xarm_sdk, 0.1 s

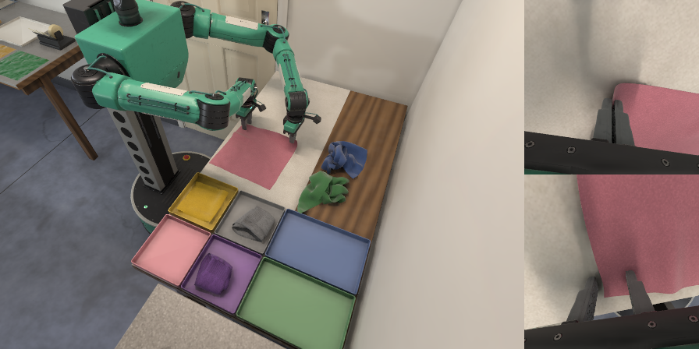R 400 167 13, 0 -2 -100, -4 -100 2, 37. L 639 138 43, 0 0 -100, -7 -100 0, 2. Base. Camera 925 -778 1013, -26 56 -79, 90 43 0
right.set_servo_cartesian([399.6, 166.8, 12.9, 179.1, 0.1, -2.4])
right.set_gripper_position(287)
left.set_servo_cartesian([639.2, 137.6, 42.9, -180.0, 0.0, -3.9])
left.set_gripper_position(14)
base.move(0.0, 0.0, 0.0)

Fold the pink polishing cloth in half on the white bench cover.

right.set_servo_cartesian([399.9, 164.0, 9.0, 179.1, 0.1, -2.5])
right.set_gripper_position(236)
left.set_servo_cartesian([639.6, 137.9, 42.3, -180.0, 0.0, -3.9])
left.set_gripper_position(11)
base.move(-0.1, 0.0, 0.0)
